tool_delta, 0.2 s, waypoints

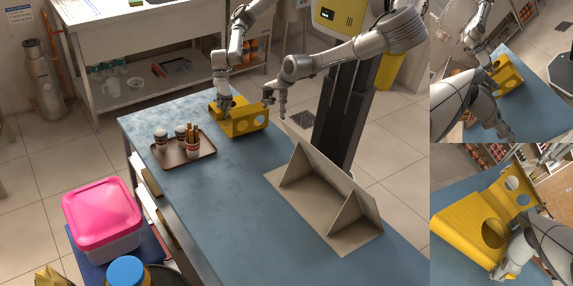R 25 1029 1409, -25 96 -10, 41 1 -91, 60, tips 10 -2 134, 17 98 136, 8 49 70, -11 46 60. L 223 859 1178, -3 97 -22, 51 -17 -84, 71, tips 9 10 133, 16 -107 136, 7 -47 81, -11 -43 71. Base. Camera 1055, 0 66 75, 100 0 0

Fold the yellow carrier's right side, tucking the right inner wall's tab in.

R505494514503501499485t501537501i502467499m500499498r500499500 L499499501500500500499t500499500i500496498m500500500r500500499 B500500500
